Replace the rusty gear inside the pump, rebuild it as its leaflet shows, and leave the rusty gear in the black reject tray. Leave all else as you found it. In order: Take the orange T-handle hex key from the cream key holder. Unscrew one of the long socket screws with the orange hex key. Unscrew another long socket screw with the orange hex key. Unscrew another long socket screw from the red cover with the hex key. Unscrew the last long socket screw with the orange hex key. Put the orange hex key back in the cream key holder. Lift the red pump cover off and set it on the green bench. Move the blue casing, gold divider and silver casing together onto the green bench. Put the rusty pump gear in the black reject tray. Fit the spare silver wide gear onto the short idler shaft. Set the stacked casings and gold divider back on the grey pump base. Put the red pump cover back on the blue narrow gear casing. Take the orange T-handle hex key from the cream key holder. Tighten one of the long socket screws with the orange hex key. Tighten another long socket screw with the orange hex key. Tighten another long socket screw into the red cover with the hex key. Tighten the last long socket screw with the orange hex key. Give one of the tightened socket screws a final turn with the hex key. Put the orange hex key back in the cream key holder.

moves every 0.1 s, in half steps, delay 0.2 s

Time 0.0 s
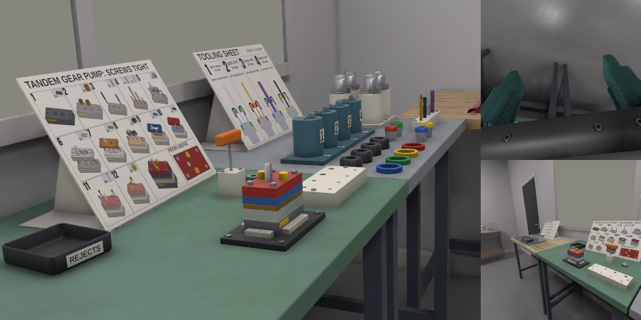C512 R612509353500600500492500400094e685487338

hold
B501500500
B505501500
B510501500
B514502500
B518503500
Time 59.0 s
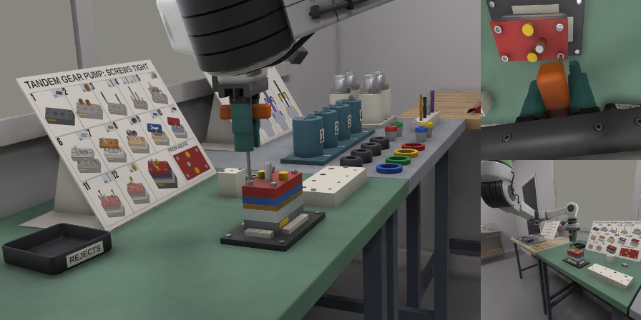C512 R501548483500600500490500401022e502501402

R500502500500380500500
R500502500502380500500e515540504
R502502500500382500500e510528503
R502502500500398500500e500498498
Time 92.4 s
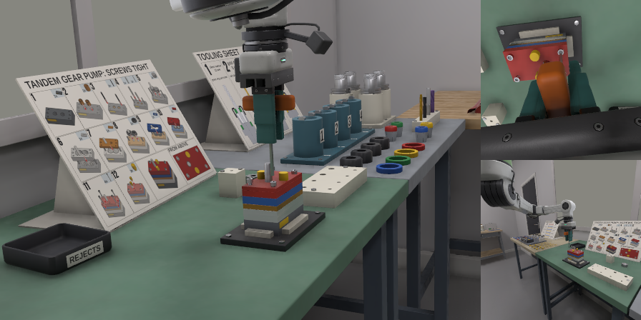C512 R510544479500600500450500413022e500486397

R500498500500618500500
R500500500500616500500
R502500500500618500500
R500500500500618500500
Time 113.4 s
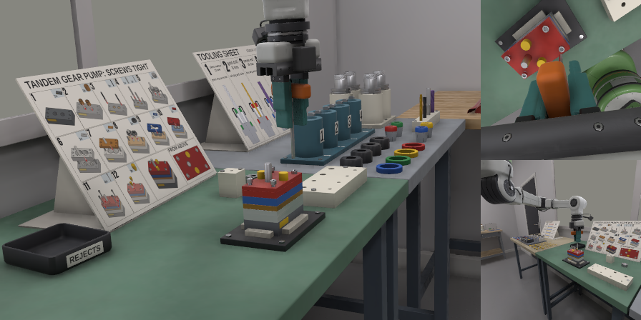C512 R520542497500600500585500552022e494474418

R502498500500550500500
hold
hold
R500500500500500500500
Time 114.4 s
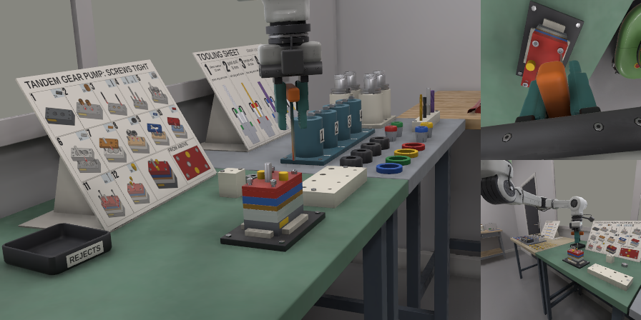C512 R520544497500600500600500504022e494473419

R500514500
R500512500
R500506500500478500500e500502500
R500502500500446500500
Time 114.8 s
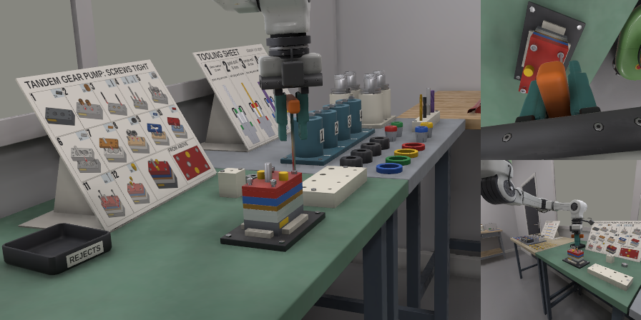C512 R520548497500600500600500504022e494476419

R500502500500416500500e500508496
R500502500500394500500
R500502500500382500500
R500502500500378500500e504522498
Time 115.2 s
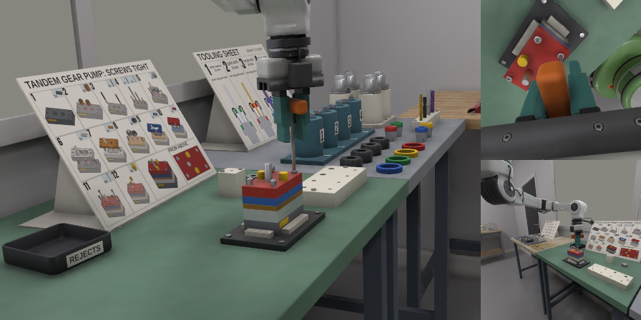C512 R520548497500600500588500548022e494477419

R500502500500378500500
R500502500500380500500e504520498
R500502500500380500500
R500502500500378502500e504522498
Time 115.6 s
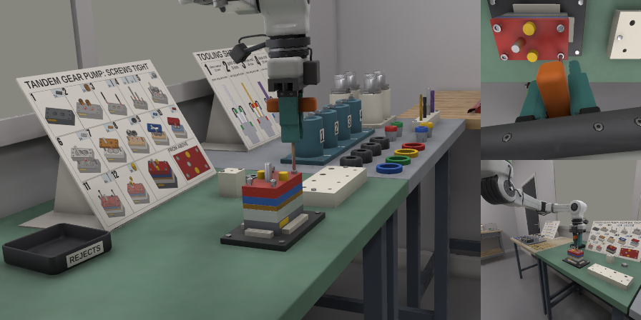C512 R520548497500600500518500598022e495482418

R500502500500378502500
R500502500500380500500e504522496
R500502500500380500500
R500502500500380500500
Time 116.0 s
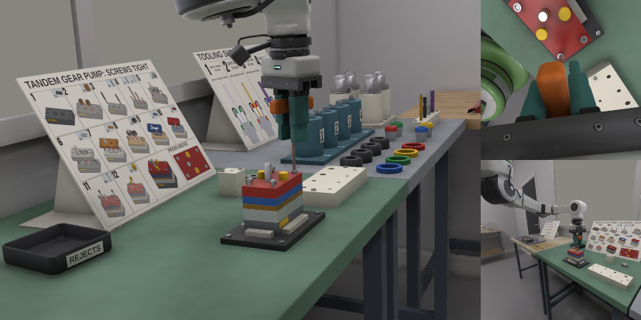C512 R520548497500600500435500576022e496486418

R500502500500378500500
R500502500500378500500e508530497
R500502500500380500500
R500502500500380500500e510534499
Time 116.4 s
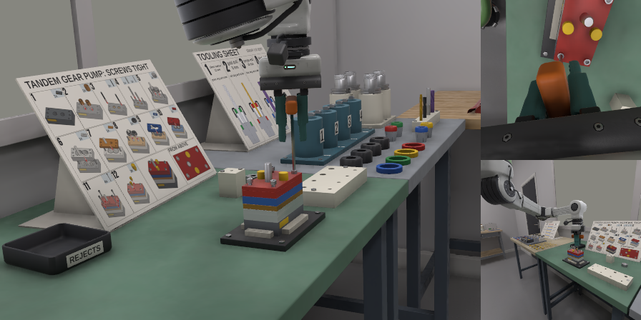C512 R520548497500600500400500497022e497492418

R500502500502378500500
R500502498502378500500e514538498
R500502498500380500500
R500502500500380498500e514536502
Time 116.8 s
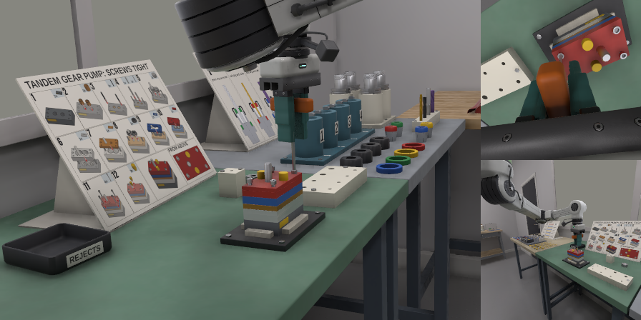C512 R520548497499600500448500414022e500501418

R500502500500378500500
R500502500500380500500e516538502
R500502500500396500500e504510500
R500502500502416500500e489474493
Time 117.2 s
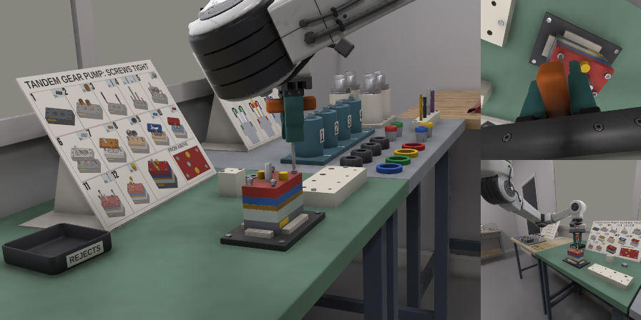C512 R520548497500600499533500406022e503509419

R500496500e481454492
R500490500500498500500e479448496
R500486500500532500500e482450500
R500486500500558500500
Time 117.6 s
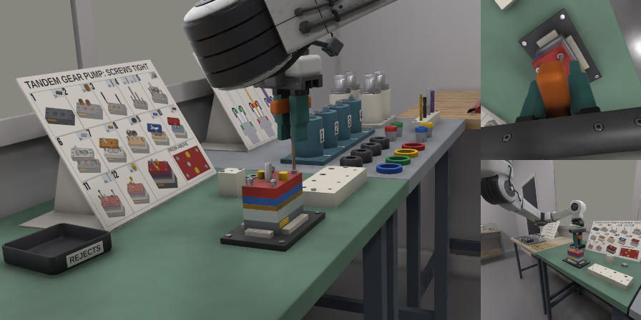C512 R520548497500600500564500423022e501504418

R500490500500584500500
R500490500500604500500e490466499
R500492498500614500500e490462499
R500496500500616500500e492468499
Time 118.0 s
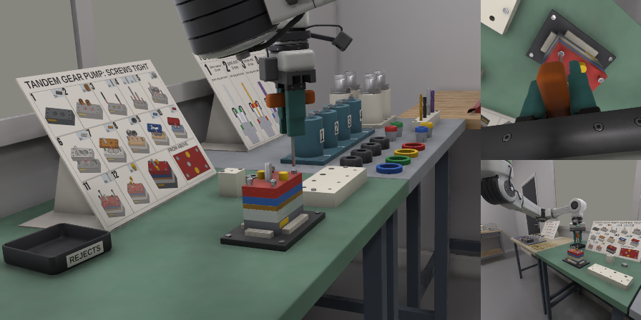C512 R520545497500600500510500400022e497493418

R502498500500616500500
R500500500500616500500
R500500500500616500500e496478502
R500498500500618500500
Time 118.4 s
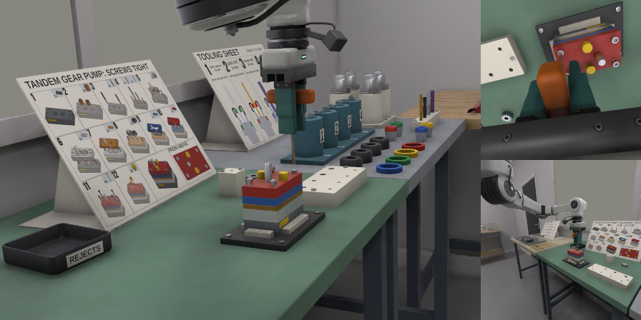C512 R520545497500600500431500428022e496488418

R502498500500618500500e494472501
R500500500500616500500
R500498500500616500500
R500498500500618502500e498482504
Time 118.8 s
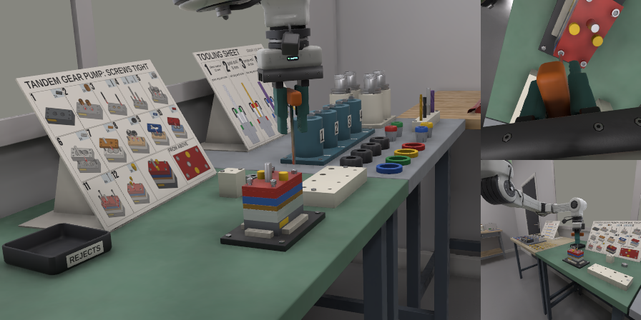C512 R520545497500600500400500496022e495484418

R500500500500618502500
R500500500500618500500e498480504
R500500500500618500500
R502498502500616500500e498484504
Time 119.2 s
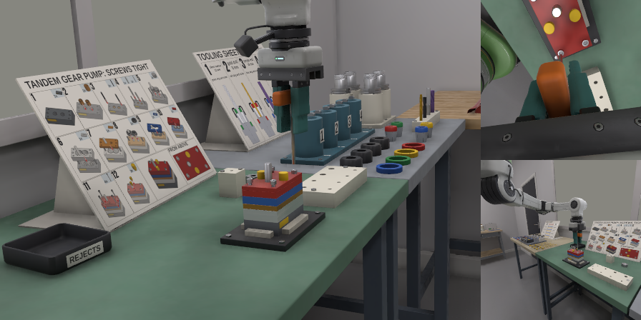C512 R520545497500600500441500581022e495479419

R502498500500616500500
R500498500500618500500e498482502
R500500498500618500500
R500500500500618500500e498484500
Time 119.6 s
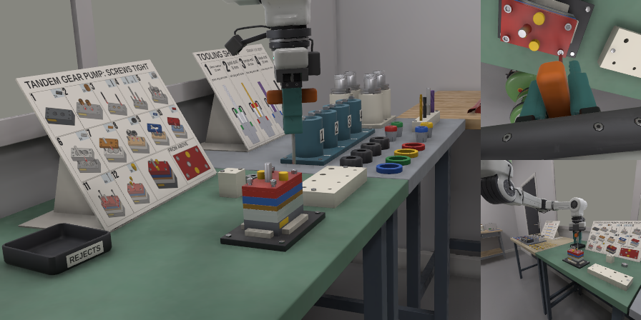C512 R520544497500600500513500599022e494477419

R500498500500616500500
R500498500500616500500
R500498500500602498500e500488502
R500500500500582500500
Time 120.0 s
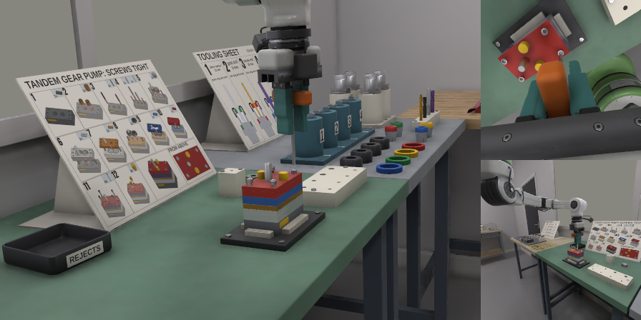C512 R520545497500600500584500554022e494474419

R500500500500550500500
hold
hold
R500498500500500500500
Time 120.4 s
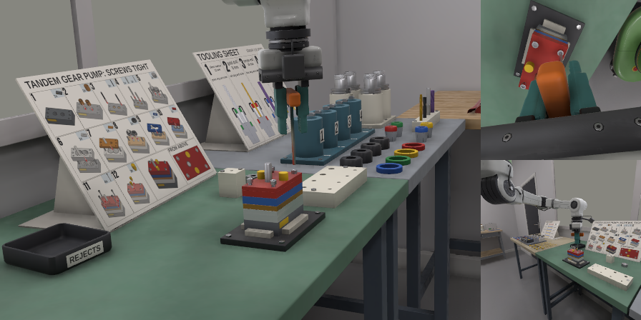C512 R520545497500600500600500507022e494472420

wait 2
R502506500
R502516500
R500518500
R500512500500498502500
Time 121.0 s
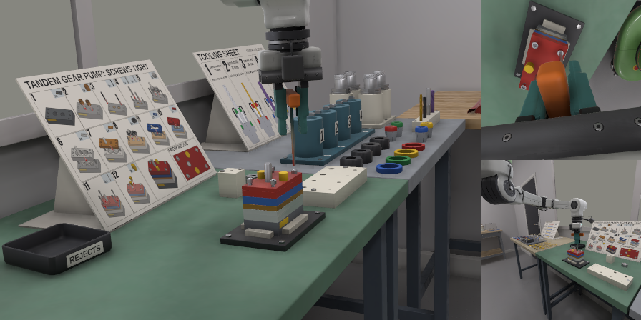C512 R520546497501600500600499506022e494473420

R500506500500478500500
R500502500500448500500
R500502500500418500500e500506496
R500502500500396500500
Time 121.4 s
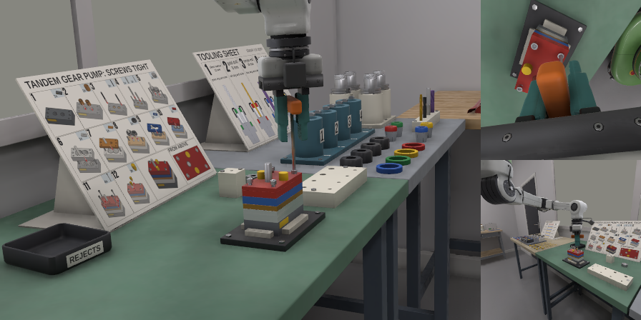C512 R520548497500600500598500518022e494474420

R500502500500384500500
R500502500500382500500e502516498
R500502500500382500500
R500502500500382500500
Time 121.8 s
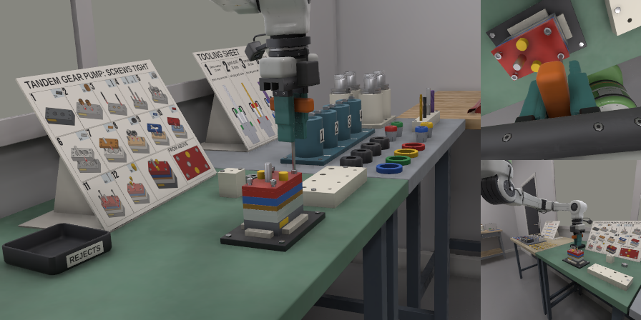C512 R520548497500600500558500581022e494477419

R500502500500382500500e502516496
R500502500500382500500
R500502500500382500500
R500502500500382500500
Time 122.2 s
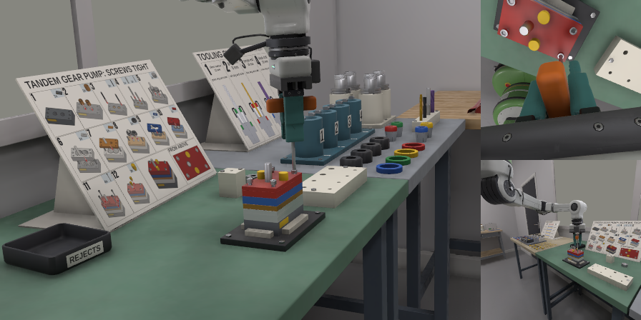C512 R520548497500600500476500597022e495480419

R500502500500380500500e504522500
R500502500500380500500
R500502500500382500500
R500502500500382500500e506524499
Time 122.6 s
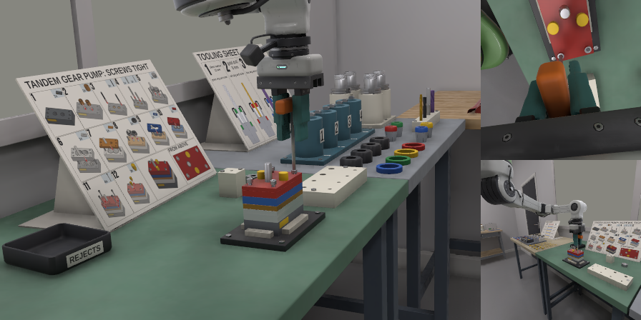C512 R520548497500600500410500544022e496485418

R500502500500382500500
R500502500500382500500
R500502500500382500500e508530499
R500502500500382500500
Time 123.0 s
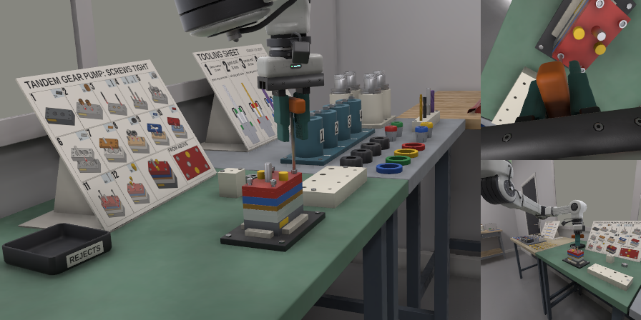C512 R520548497500600500413500450022e497492418

R500502500500382500500e510534501
R500502500500380500500
R500502500502380500500e512534499
R500502500502382500500
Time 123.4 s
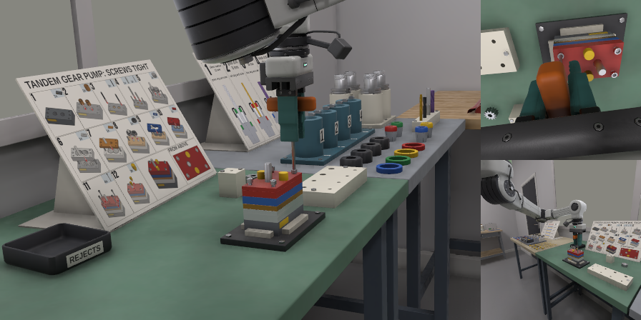C512 R520548497500600500472499404022e499497418

R500502500500382500500
R500502500500382500500e514536502
R500502500502398500500e504506498
R500502500502418500500e500498496
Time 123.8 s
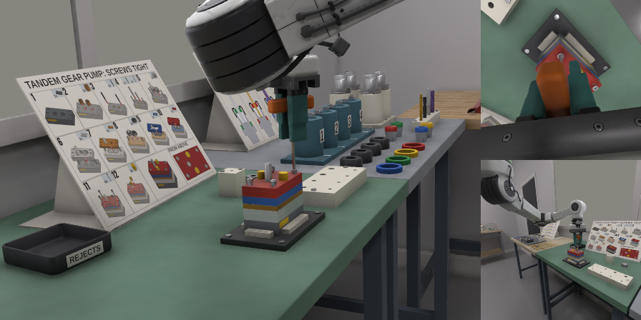C512 R520548497500600499564500423022e502506419

R500496500
R500490500500498500500e490476499
R500486500500534500500e480448498
R500486500500558500500e482450498
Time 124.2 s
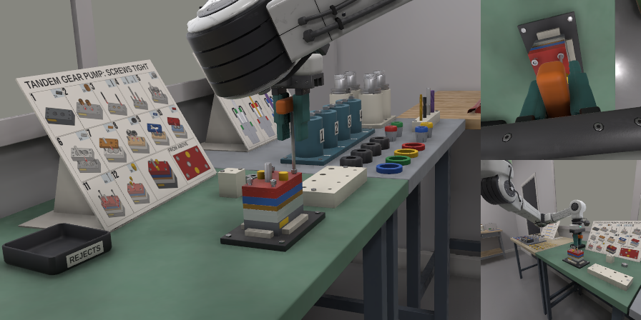C512 R520547497500600500587500450022e502506418

R500490500500582500500e488464499
R500490500500604500500e490466499
R502494500500614500500e492470499
R500496500500616500500
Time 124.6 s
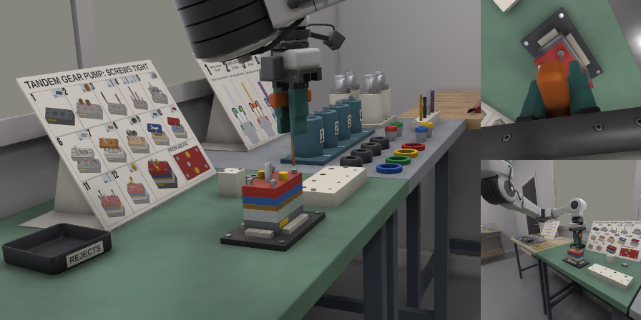C512 R520545497500600500552500415022e498497418

R500500500500616500500e494474501
R500498500500618500500
R500498500498618500500e492470503
R500500500498616500500
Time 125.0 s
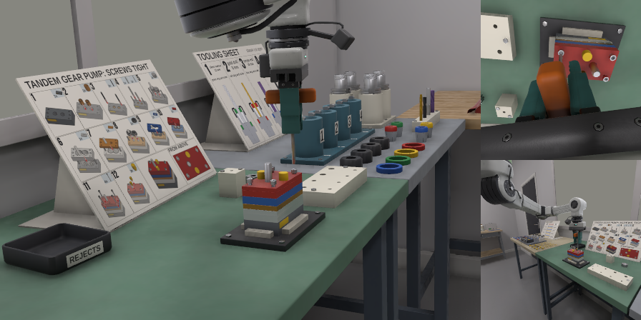C512 R520544497500600500469500405022e497491418

R500500500500616500500e496478502
R502500500500618500500
R500498500500618500500e496476500
R500498500500618500500
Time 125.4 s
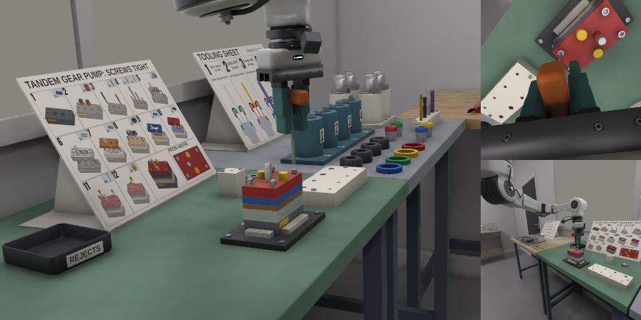C512 R520544497500600500407500462022e496485418

R500498500500616500500e500496502
R502500500500616500500
R500500500500618500500
R500498500500618500500e496476500
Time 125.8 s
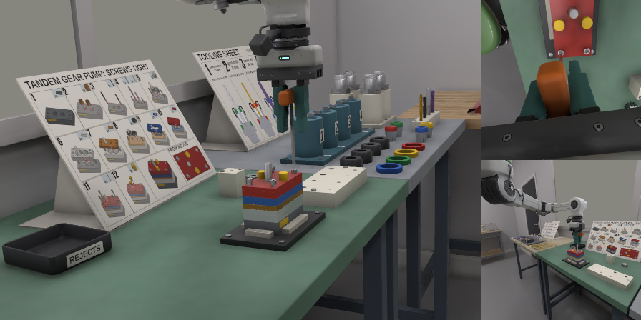C512 R520544497500600500417500556022e495482418

R500498500500618500500
R500498500500618500500
R500500500500616500500e498482502
R500500500500616500500
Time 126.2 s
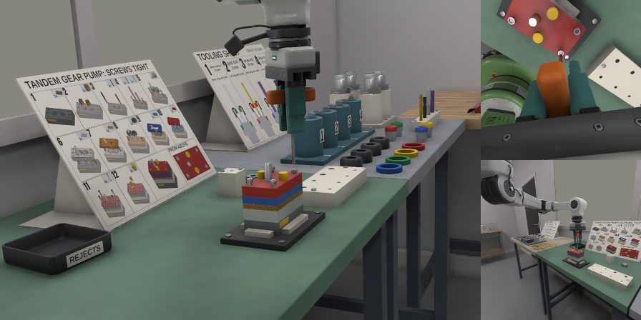C512 R520544497500600500479500598022e495479419

R500498500500618500500
R502498500500616500500e500490502
R502500500500602500500
R500500500500582500500
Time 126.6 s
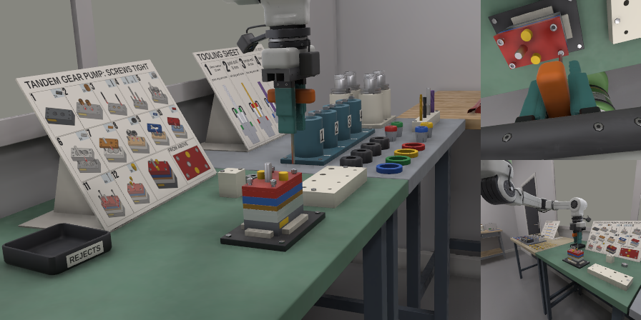C512 R520544497500600500561500579022e494476419

R500500500500550500500
hold
hold
hold
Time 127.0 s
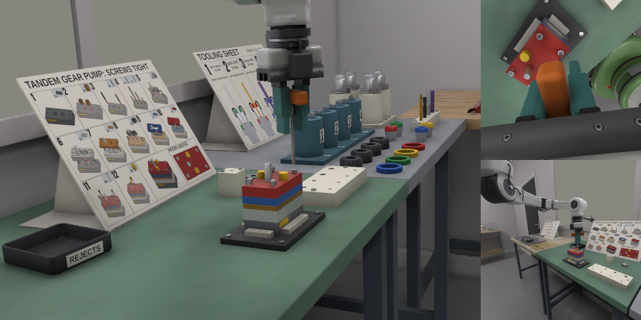C512 R520544497500600500592500540022e494475419

R500508500
R500518500
R500518500
R500512500500496500500
R500504500500472500500
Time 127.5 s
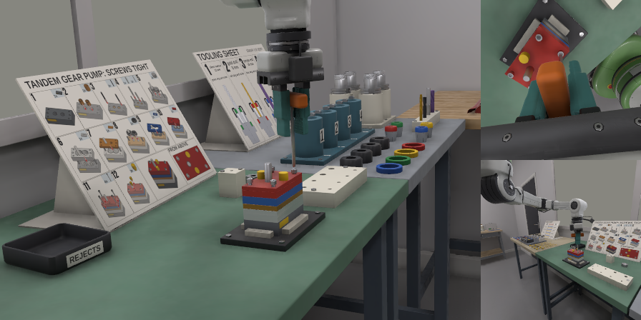C512 R520547497500600500592500540022e494476419

R500502500500442500500
R500502500500412500500e502516496
R500502500502390500500
R500502500502380500500e503520494
